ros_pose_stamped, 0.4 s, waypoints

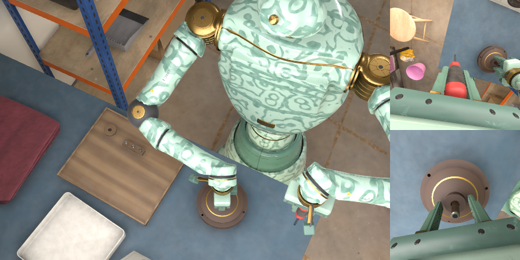R 410 -46 80, 0 0 -100, -92 -39 0, 54. L 432 186 322, 0 0 -100, 0 -100 0, 29. Base. Camera 855 114 1545, -39 -20 -90, -40 92 -4
right_pose: {position: {x: 0.4095, y: -0.0458, z: 0.0803}, orientation: {x: -0.833, y: 0.553, z: 0.002, w: 0.001}}
right_gripper: {position: 0.0536}
left_pose: {position: {x: 0.4318, y: 0.1855, z: 0.3220}, orientation: {x: -1.000, y: 0.001, z: 0.001, w: 0.001}}
left_gripper: {position: 0.0288}
base: {forward: 0.0000, left: 0.0000, turn_left: 0.000}

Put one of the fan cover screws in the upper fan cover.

right_pose: {position: {x: 0.4020, y: -0.0844, z: 0.1310}, orientation: {x: -0.844, y: 0.536, z: -0.001, w: -0.002}}
right_gripper: {position: 0.0456}
left_pose: {position: {x: 0.4317, y: 0.1854, z: 0.3225}, orientation: {x: -1.000, y: 0.001, z: 0.001, w: 0.000}}
left_gripper: {position: 0.0187}
base: {forward: 0.0002, left: 0.0001, turn_left: 0.000}
